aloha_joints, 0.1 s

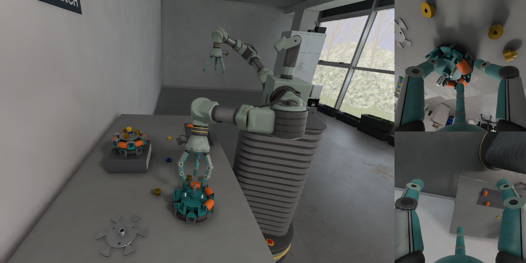R joints 139 51 -112 84 -118 142 67, 449 -370 366, 0 0 -100, 0 100 0, 142, tips 0 -82 147, 71 41 147, -71 41 147. L joints 120 80 -126 109 -143 115 -95, 381 557 85, -2 36 -93, 7 -93 -36, 62, tips 0 39 146, 34 -20 147, -33 -19 147. Torso joints 339. Base. Camera 286 1110 513, 16 -90 -41, -98 -20 7
[2.093, 1.393, -2.193, 1.908, -2.504, 2.005, -1.664, 0.44, 0.000, 0.039, 0.146, 0.034, -0.020, 0.147, -0.033, -0.019, 0.147, 2.428, 0.891, -1.963, 1.469, -2.051, 2.473, 1.163, 1.00, 0.000, -0.082, 0.147, 0.071, 0.041, 0.147, -0.071, 0.041, 0.147, 0.339, 0.000, 0.000, 0.000]

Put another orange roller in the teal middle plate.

[2.024, 1.272, -2.121, 1.976, -2.409, 2.010, -1.461, 0.44, 0.000, 0.039, 0.146, 0.034, -0.020, 0.147, -0.034, -0.019, 0.147, 2.427, 0.891, -1.963, 1.467, -2.051, 2.473, 1.163, 1.00, 0.000, -0.082, 0.147, 0.071, 0.041, 0.147, -0.071, 0.041, 0.147, 0.339, 0.000, 0.000, 0.000]
